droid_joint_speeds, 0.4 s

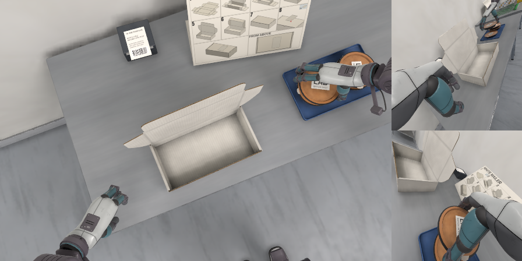R joints 95 63 -68 100 84 -54 -8, 771 -314 133, 3 1 -100, 76 65 3, 119, tips 22 -18 149, 30 136 150, 5 135 151. L joints 88 83 -60 108 104 -53 -19, 654 424 194, 0 -11 -99, -78 62 -7, 37, tips 21 -29 153, 30 -87 155, 6 -87 154. Torso joints 423. Base. Camera 635 189 1079, 17 -7 -98, -39 -92 0

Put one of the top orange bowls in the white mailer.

[0.06, -0.14, -0.06, 0.41, -0.33, -0.09, 0.52, 0.01, 0.000, 0.000, 0.000, 0.000, 0.000, 0.000, 0.000, 0.000, 0.000, 0.00, 0.00, 0.00, 0.00, 0.00, 0.00, 0.00, 0.69, 0.000, 0.000, 0.000, 0.000, 0.000, 0.000, 0.000, 0.000, 0.000, -0.003, 0.000, 0.000, 0.000]
